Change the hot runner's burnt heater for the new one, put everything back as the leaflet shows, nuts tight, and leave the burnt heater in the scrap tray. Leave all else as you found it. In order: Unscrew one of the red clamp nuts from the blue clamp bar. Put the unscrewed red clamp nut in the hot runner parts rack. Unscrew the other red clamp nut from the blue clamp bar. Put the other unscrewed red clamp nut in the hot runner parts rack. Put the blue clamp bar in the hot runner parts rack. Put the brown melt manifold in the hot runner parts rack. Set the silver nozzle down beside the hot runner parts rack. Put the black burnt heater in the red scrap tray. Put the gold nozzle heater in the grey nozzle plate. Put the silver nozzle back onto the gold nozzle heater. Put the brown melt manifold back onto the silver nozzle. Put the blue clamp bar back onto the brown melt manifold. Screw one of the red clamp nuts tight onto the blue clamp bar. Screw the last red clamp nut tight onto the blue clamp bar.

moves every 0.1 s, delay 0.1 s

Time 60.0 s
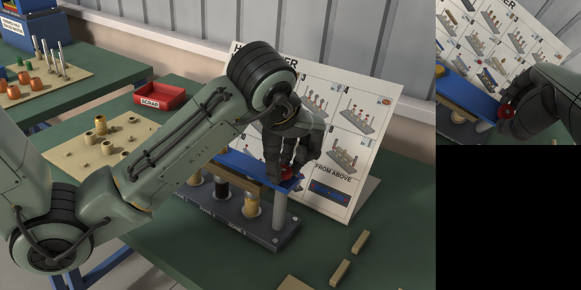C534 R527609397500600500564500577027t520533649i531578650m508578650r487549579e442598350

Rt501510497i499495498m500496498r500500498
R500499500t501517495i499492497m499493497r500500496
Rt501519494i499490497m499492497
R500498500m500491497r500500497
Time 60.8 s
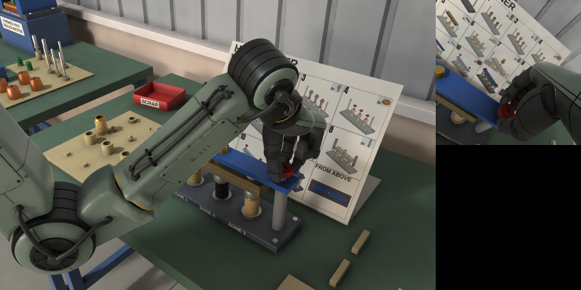C534 R527608397500600500563500578022t520536648i531576650m508577649r487549573e443597350

R500495500
R500493500r500501497
R500490500
R500489500
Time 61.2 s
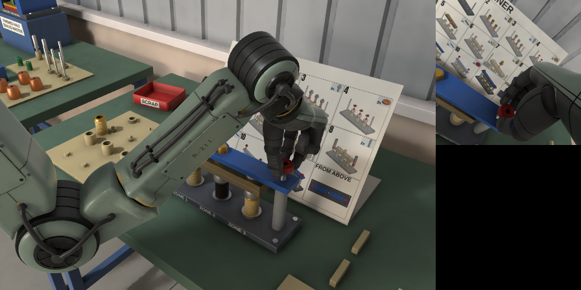C534 R527605397500600500563500577022t520535648i531576650m508577649r487550569e444597350

R500492500t501517495r500501499
hold
hold
hold
R498496497
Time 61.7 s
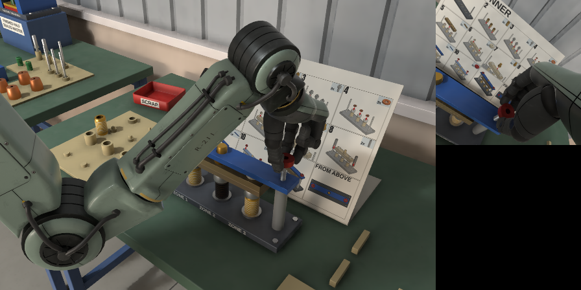C534 R527603397500600500563500577022t520535648i531576650m508577649r487551568e446596351

R495493493
R489493485
R483495477
R479498472
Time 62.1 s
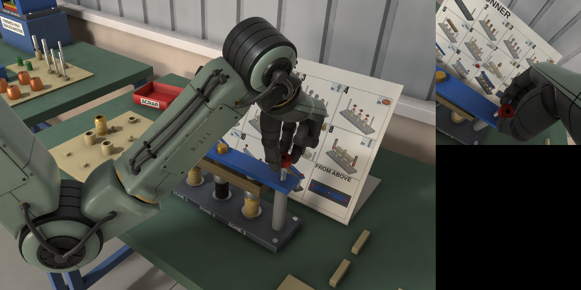C534 R525601393500600500563500577022t520535648i531576650m508577649r487551568e444597350

R478503469
R479514472
R481525476
R485538482
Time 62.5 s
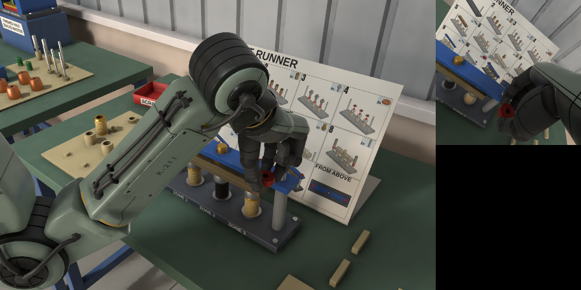C534 R515603381501600501563499577022t520535648i531576650m508577649r487551568e434600345

R489548486
R494553491
R498552495
R499546498
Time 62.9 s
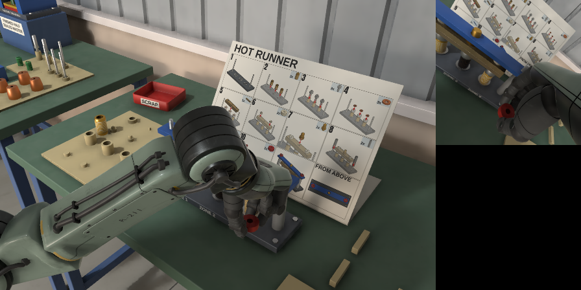C534 R510622374500600501563500578022t520535648i531576650m508577649r487551568e418602342

R498539500
R498532501
R499525501
R500516500
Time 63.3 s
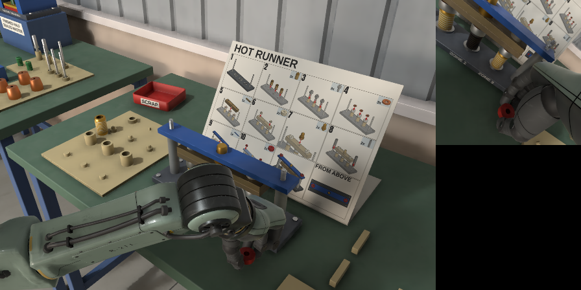C534 R509641374499600500563500578022t520535648i531576650m508577649r487551568e411602342

R500510500
R500505500
R500503500
hold
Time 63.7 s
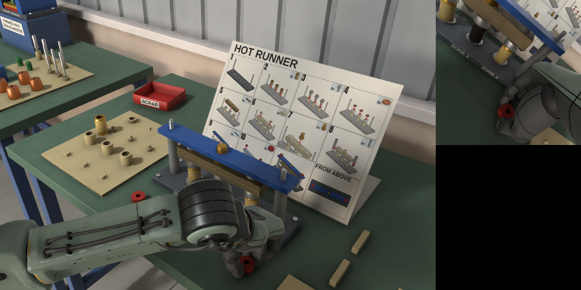C534 R510645374500600500563500577022t520536648i531576650m508577649r487551568e410602342

hold
Rt500509498i499495499m500496498
Rt500501500i500500501m500499500
R499503500t500499500i500501500m500501500
R499503499500501500500
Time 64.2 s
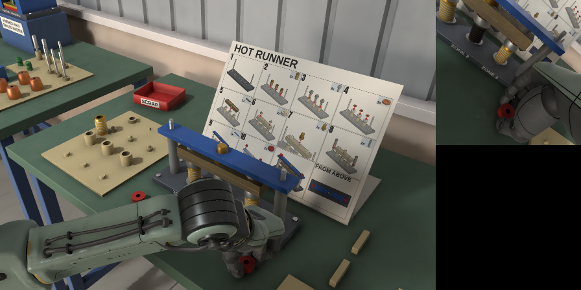C534 R510645374500600500563500577023t520535648i531576650m508577650r487551568e410602342

R499503500500500500500t500499500i500502500m500501500
Rm500501500
R499498500t500494500i500506500m500505500r500500501
R500492500t500489501i499511500m500510500r500498505
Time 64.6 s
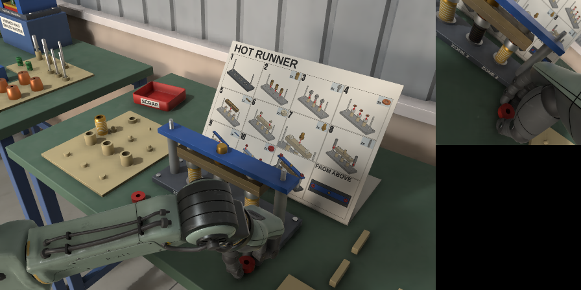C534 R510645374500600500563500577025t520534648i532578650m508579650r487551568e410602341

R501480500t500487500i499513500m500512500r500499506
R500470501t500489500i499511500m500511500r500499507
R499459503t500490500i500509500m500509500r500499506
R498451506t500490500i500509500m500509500r500498505
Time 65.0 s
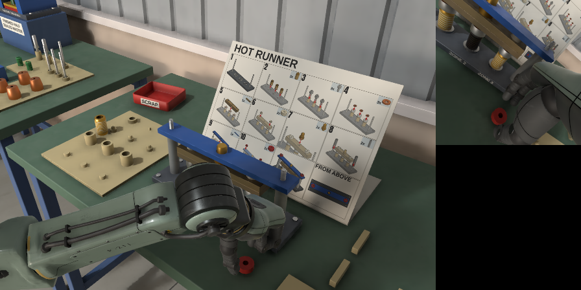C534 R509637374500600500563499577053t520520648i531592650m508592650r487550574e411602342

R498448511i500507500m500507500r500499503
R497449517
R495454525r500500501
R493462532
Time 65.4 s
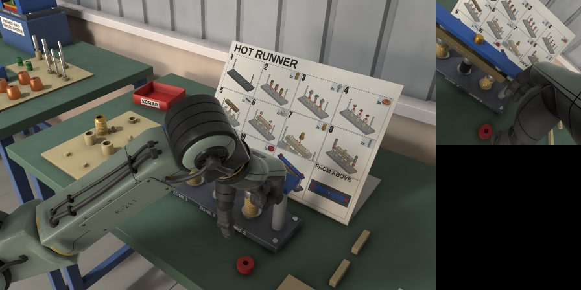C534 R508615379501600500563499577072t520511648i531601650m508601650r487548579e420602343

R490474539
R488485545
R488495549
R489501551
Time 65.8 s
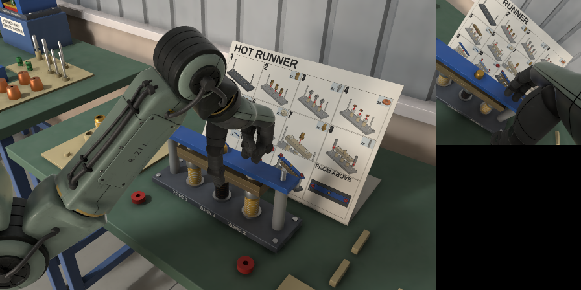C534 R504603396500600500563500577072t520510648i531601650m508602650r487548580e427601347

R490504546
R491506538
R494511526
R497515515
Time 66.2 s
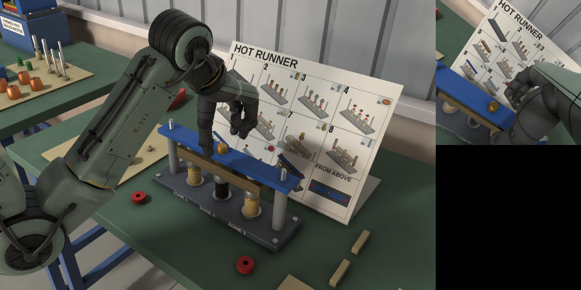C534 R500604416500600499563500577072t520510648i531602650m508602650r487548580e429600352

R499513507
R500509502
hold
hold
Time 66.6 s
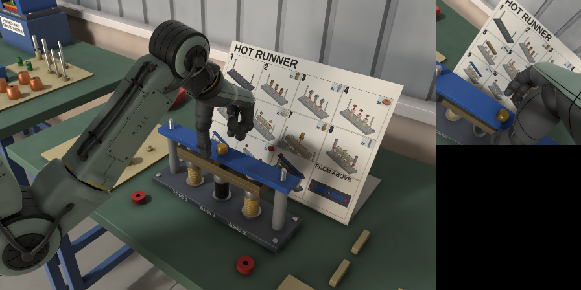C534 R499609421500600500563500577072t520510648i531602650m508602650r487548580e427601352

hold
R501505499t500505500i500496500m500496500
R502510499t500508500i500493500m500493500
R501512499t500511500i500490500m500490500
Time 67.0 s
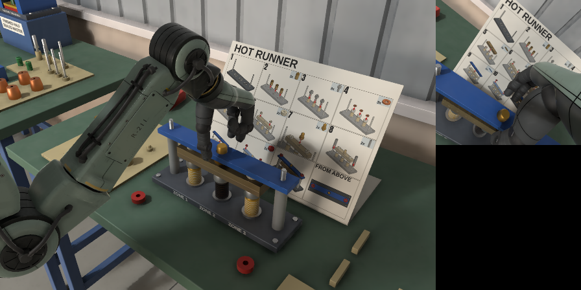C534 R499610420500600500563500577070t520511648i531601650m508601650r487548580e426601351

R500510499t500511500i500490500m500490500
R500506500t500510500i500490500m500490500
Rt500509500i500490500m500490500
Rt500497500
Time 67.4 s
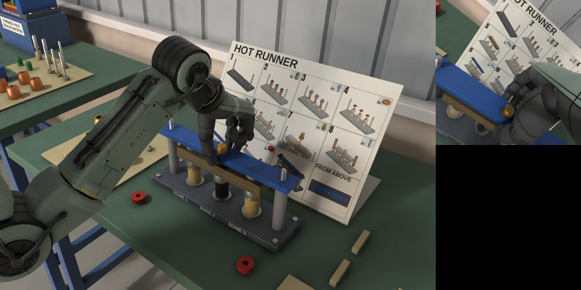C534 R500614420500600500563500577044t520525649i531588650m508588650r487548580e425601350

R500499500500501500500t501510498i499496499m500496498r500500499
Rt503531491i498489496m499489495r500500497
Rt505547482i498480493m499481491r500500496
Rt505546482i498479493m499480491r500500496
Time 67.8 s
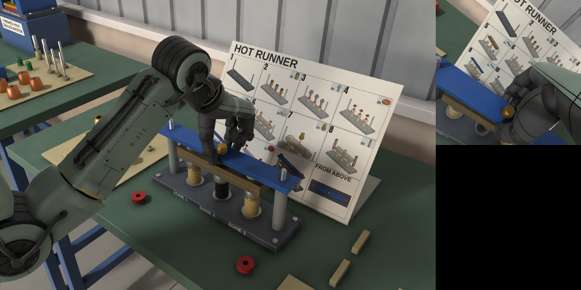C534 R500614420500600500564500577039t520526648i530584650m508584650r487548578e425601350

R500499500t505547482i498475493m499476491r500500497
Rr500500497
R500499500500499500500t505547481r500501497
R500497500r500501497
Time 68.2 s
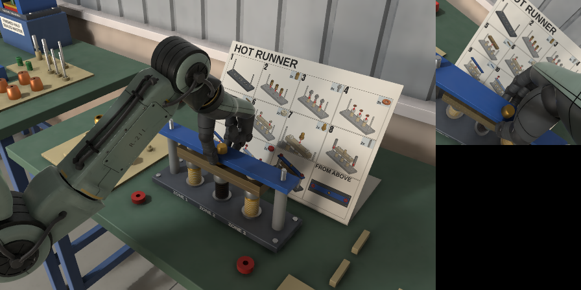C534 R500614420500600500564500577037t520528648i531584650m509584650r487548574e424601350

R500494500r500501497
R500488500
R500484500r500501497
R500479499
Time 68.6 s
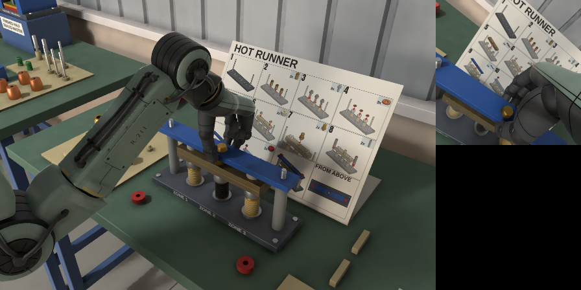C534 R500612420500600500563500577037t520527648i531583650m509584650r487550570e426601351

R500478499
R500483500r500501499
R500489500
R500494500
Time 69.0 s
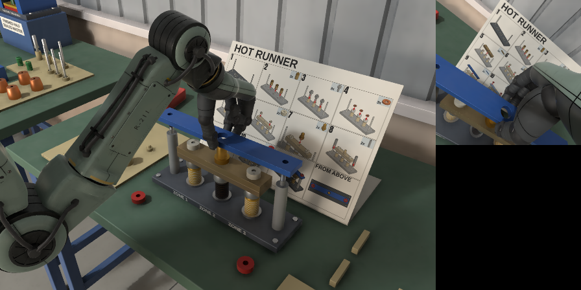C534 R500604420500600500563500577037t519527648i531583650m509584650r487551568e429600353

hold
hold
hold
R500494500
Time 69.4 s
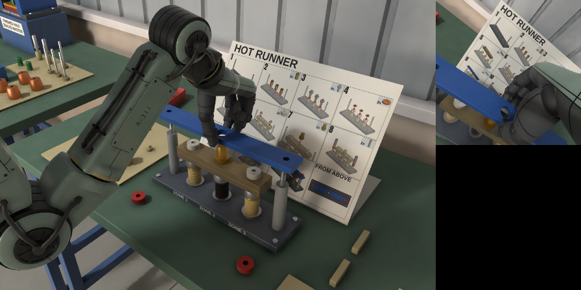C534 R500603420500600500563500578037t519527648i531583650m509584650r487551567e430600354

R503489498
R512486494
R521486489
R532488483
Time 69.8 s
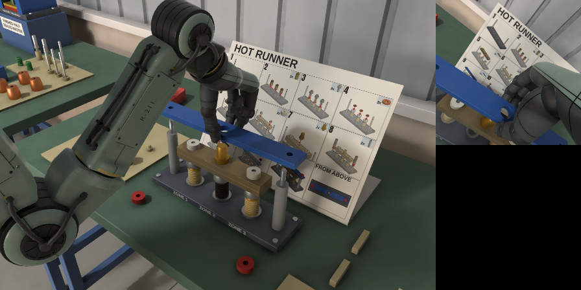C534 R502600419500600500563500578037t519527648i531583650m509584650r487551567e433599356

R541491478t507548480m498476490
R546493475
R548496475500501499500
R547498476501501499500
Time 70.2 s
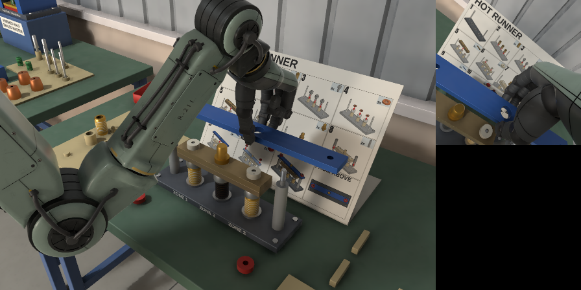C534 R519596410500600500563500578037t520528648i531584650m509584650r487551567e446596356

R545498477
R544497477
R544498477
R544503477
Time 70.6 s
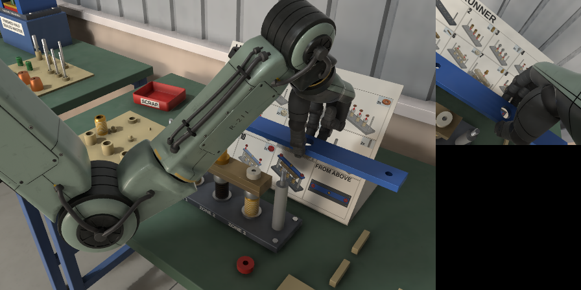C534 R540596399500600501563499577037t520528648i531584650m508584650r487551567e458591354

R544508476500501499500
R542514476
R540520477
R536529479
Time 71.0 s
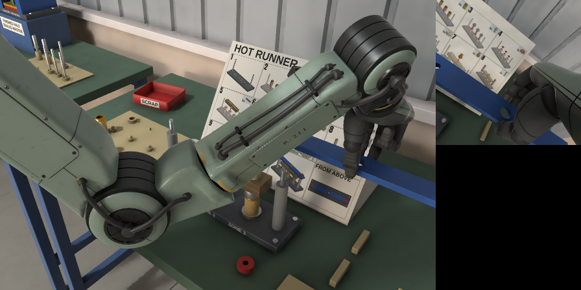C534 R559600388499600502564499577037t520528648i531584650m508584650r487551567e470585350

R532536481
R526542486501501499500
R522544490
R519543493
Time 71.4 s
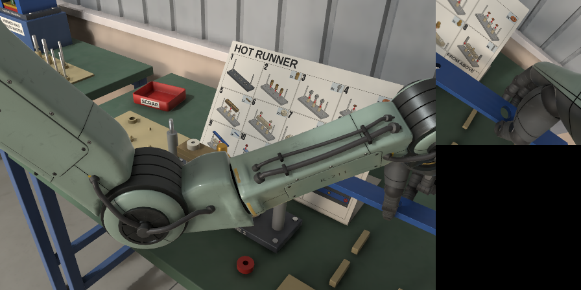C534 R574616380499600502564499577037t521528648i531584650m508584650r487551567e476580346

R517538494
R513532495t505547481i497475492
R508527497
R504520499
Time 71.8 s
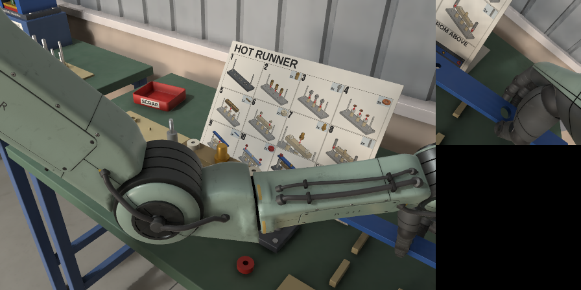C534 R582634376499600502564499576037t521527648i531584650m508584650r487551567e481576345

R501515501
R500510501
R499507501
hold
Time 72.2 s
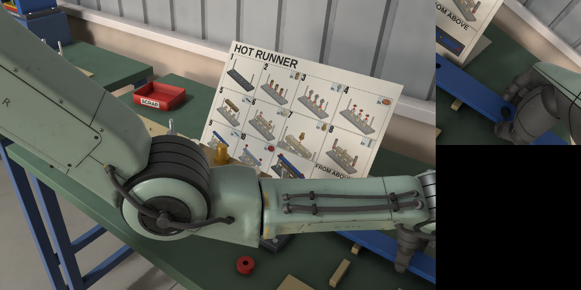C534 R583642376500600502565498576037t521527648i531584650m508584650r487551567e482575344

hold
hold
R500502500t503537487i497481494m499482493
Rt501513497i499493498m500494498
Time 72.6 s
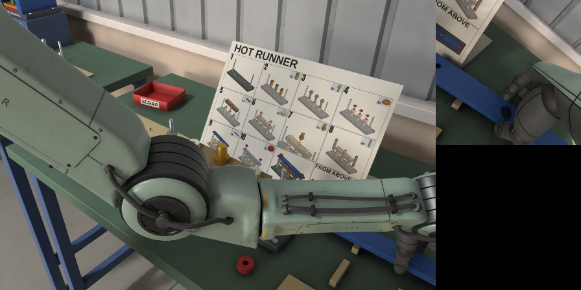C534 R583643376500600502565498576037t520527648i531584650m508584650r487551567e482575345

R500502500500501500500t500499500i501500500m500501500
Ri501500500
Ri500501500
Rt500501500m500501500
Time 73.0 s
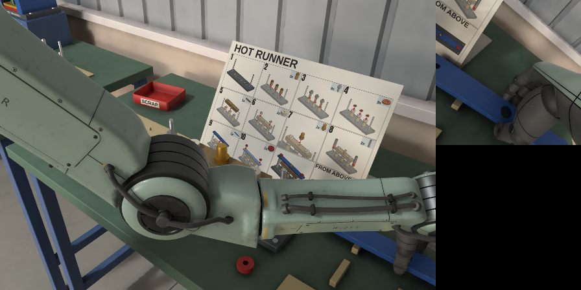C534 R583643376500600502565498576042t520525648i532585650m508585650r487551567e482575345

Rt500498500i500503500m500503500
R500499499t500494500i500507500m500507500r500499504
R500495499500499499500t500492500i499509500m500509500r500497507
R500489500t499492500i499510500m500509500r500497508
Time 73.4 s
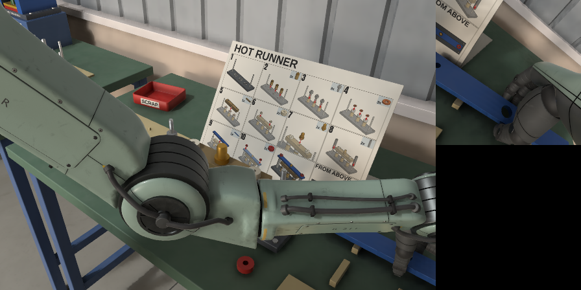C534 R583643376500600502565498576048t520522649i531589650m508589650r487551568e482575345

R498482500500500500500t499492500i500509500m500509500r500499507
R494476500t500492500i500508500m500508500r500500505
R486472500t500495500i500504500m500505500
R479469499r500500502
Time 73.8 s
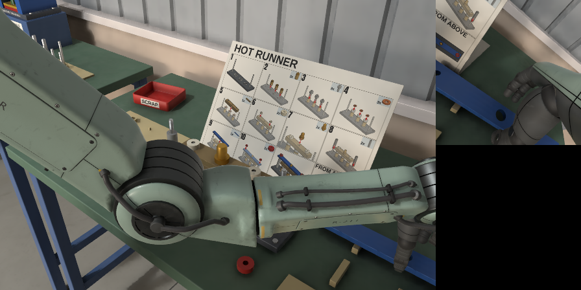C534 R582635376501600502565498576071t519512649i531601650m508601650r487548578e480577344

R473468500
R470467500
R466468502
R460471506500499502500
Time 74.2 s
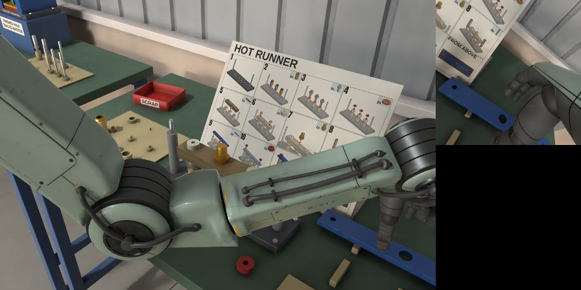C534 R571621375502600502565497576075t520509649i531603650m509603650r487548580e471584344

R455476511
R452482516
R451488519499499501500
R450492522
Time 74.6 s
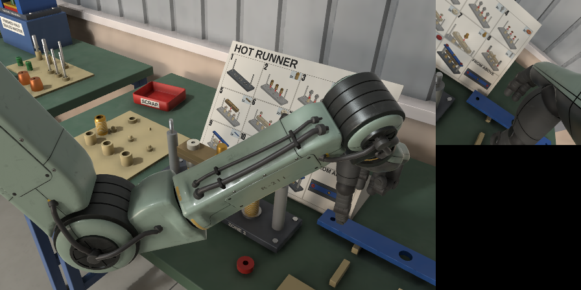C534 R552610380502600502564497576075t519509649i531603650m509603650r487548580e458591346

R450496524
R451499525
R452501528
R453502530500499502500
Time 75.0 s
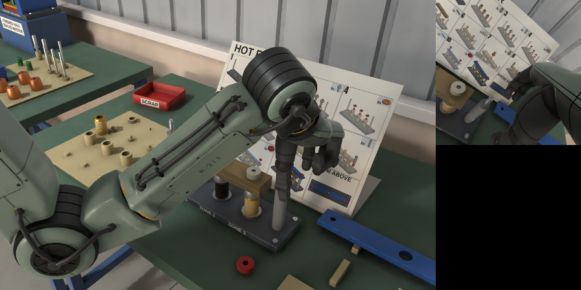C534 R530607390502600501564498577075t519509649i531603650m509603650r487548580e443597348

R456503533
R460504536
R466505537
R473507535
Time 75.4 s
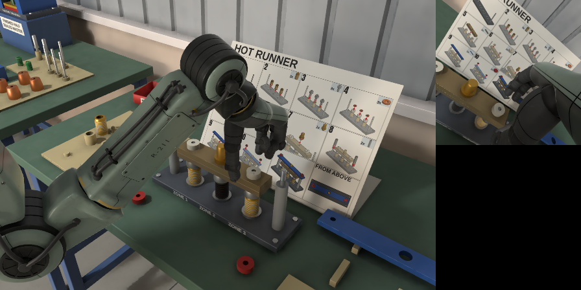C534 R510609405501600501564499577075t519509649i531603650m509603650r487548580e430600349

R480509530
R486512522
R492512514500499500500
R496510506
